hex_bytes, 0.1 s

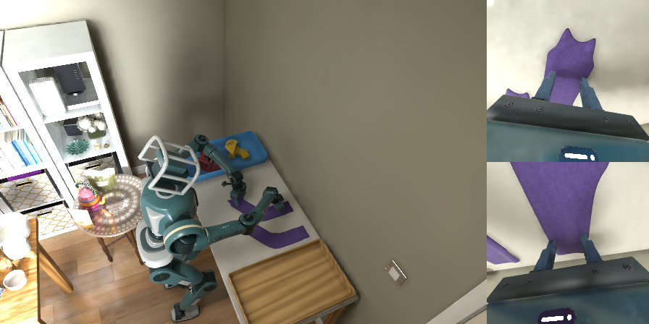R 290 1659 1174, 35 92 18, -46 0 89, 46. L 50 1660 1215, 12 99 -7, 51 0 86, 46. Base. Camera 2451, 3 73 68, 100 -4 0

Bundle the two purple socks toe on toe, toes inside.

804800815800800800947801800815800800800953800800800
